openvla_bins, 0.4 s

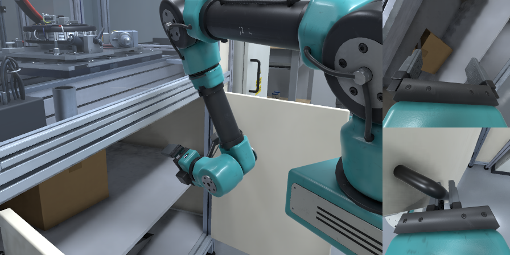R 461 48 1184, -81 55 22, 6 -30 95, 14. L -39 101 1026, -58 -9 81, 51 73 45, 94. Camera 607, 0 -96 -29

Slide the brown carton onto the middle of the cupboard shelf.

130 127 131 127 127 127 0 124 132 139 149 131 131 255
